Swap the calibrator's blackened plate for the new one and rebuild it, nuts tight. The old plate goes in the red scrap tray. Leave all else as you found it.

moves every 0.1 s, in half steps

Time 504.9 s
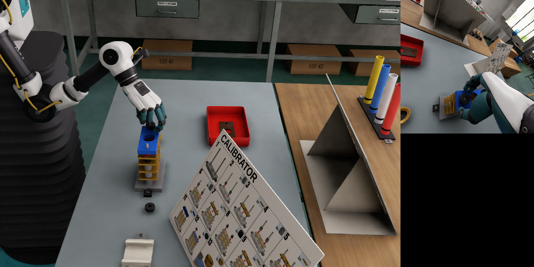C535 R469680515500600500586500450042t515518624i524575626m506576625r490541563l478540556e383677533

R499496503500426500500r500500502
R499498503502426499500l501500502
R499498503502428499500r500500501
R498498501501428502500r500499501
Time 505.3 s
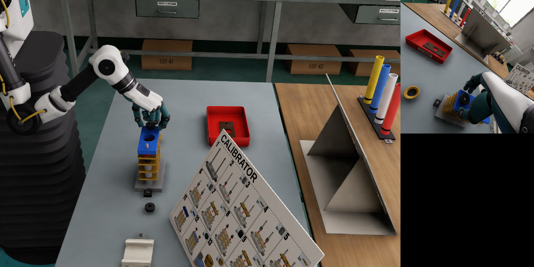C535 R469680515500600500600500497042t515518624i524575626m506576625r490541565l479540558e378675513

R498496501500428500500l500500501
R499496503502426499500l500499501
R499498503503426501500
R501498502503428501500
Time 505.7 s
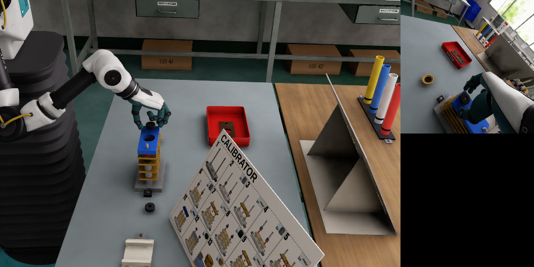C535 R469680515500600499589500545042t515518624i524575626m506576625r490540566l479539559e378667493

R500498500503428501500
R500498500502428499500
R500496500500428500500
R503496501500428500500
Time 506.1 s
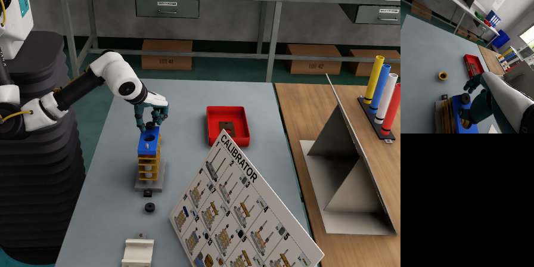C535 R469680515500600500557500582042t515518624i524575626m506576625r490540566l479539560e383660486

R501496502501428502500
R499496503501434502500
R499496503500442500500
R499496503500458500500
